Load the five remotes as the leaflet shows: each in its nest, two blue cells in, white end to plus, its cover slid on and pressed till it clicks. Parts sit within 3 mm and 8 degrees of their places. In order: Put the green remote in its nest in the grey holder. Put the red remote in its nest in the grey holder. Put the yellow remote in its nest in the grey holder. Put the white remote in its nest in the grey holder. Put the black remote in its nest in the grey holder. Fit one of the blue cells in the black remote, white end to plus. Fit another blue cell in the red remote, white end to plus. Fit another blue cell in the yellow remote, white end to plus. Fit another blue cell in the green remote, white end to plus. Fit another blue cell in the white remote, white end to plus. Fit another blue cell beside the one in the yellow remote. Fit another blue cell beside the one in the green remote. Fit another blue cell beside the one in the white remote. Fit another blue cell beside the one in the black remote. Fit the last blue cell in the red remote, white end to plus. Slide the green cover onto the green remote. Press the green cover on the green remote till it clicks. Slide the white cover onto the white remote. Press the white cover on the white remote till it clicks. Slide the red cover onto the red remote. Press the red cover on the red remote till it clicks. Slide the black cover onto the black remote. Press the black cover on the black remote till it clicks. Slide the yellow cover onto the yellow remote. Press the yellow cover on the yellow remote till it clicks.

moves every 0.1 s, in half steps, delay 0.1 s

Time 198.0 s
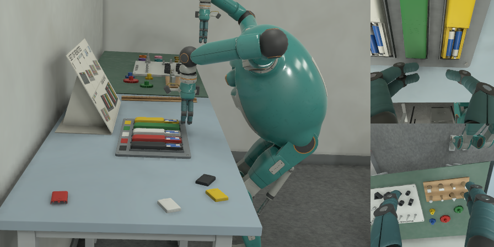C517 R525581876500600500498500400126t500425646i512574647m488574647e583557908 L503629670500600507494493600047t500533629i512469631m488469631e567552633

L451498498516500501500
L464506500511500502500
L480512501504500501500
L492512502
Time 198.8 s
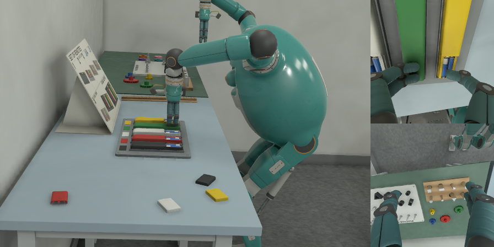C517 R525581876500600500498500400126t500425646i512574647m488574647e583557908 L493631669499599517494483598046t500533629i512470629m488470629e561553633

Li500497503m500497503
hold
Li500496504m500496504
L501510503
L499494502503502499500i500495504m500495504
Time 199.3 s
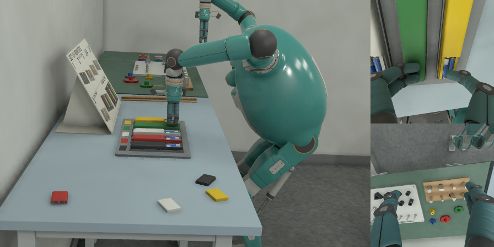C517 R525581876500600500498500400126t500425646i512574647m488574647e583557908 L493631669499599516494484599045t500533629i512470629m488470629e561553633

L499470504m500495504
L500438529498500499500m500497502
L500416560493500500500i500501499m500501499
L499424591488500499500i500502498m500502498
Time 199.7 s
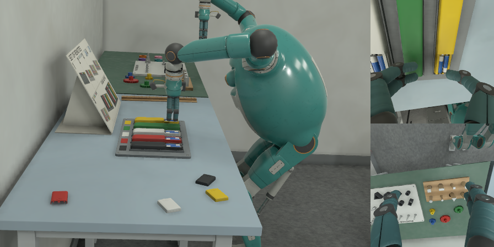C517 R525581875500600500498500400126t500425646i512574647m488574647e583557908 L493621674499599515495485599050t500533629i512466633m488466633e560552634

L497444611487500498500m500502498
L499456623487500498500i500501499e398488530
L500460621488500499500e393478543
L500462607491500499500
